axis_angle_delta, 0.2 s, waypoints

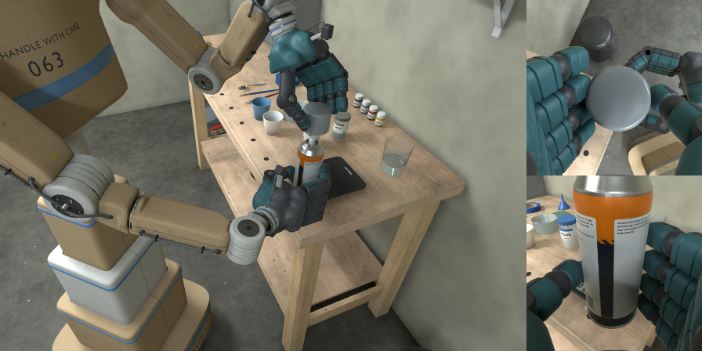R 607 151 198, 18 97 -14, 98 -18 0, 59, tips 0 -45 180, 43 40 184, 14 40 184, -14 40 184, -43 40 184. L 605 188 375, 53 -22 -82, -37 -93 1, 57, tips 0 48 180, 43 -35 184, 14 -35 184, -14 -35 184, -43 -35 184. Camera 754 -537 823, -26 70 -66, 93 37 2

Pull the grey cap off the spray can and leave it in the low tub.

right position: 0.0 0.0 0.1; rotation: 0.67 -0.74 -0.11 0.1; gripper: 4.4; thumb: 0.0 2.4 -0.5; index: 0.0 -1.0 -0.2; middle: 0.0 -1.0 -0.2; ring: 0.0 -1.0 -0.2; little: 0.0 -1.0 -0.2
left position: -1.2 4.7 -1.4; rotation: 0.39 0.65 0.66 3.6; gripper: 4.2; thumb: 0.0 -2.4 -0.5; index: 0.0 1.1 -0.2; middle: 0.0 1.2 -0.2; ring: 0.0 1.2 -0.2; little: 0.0 1.1 -0.2
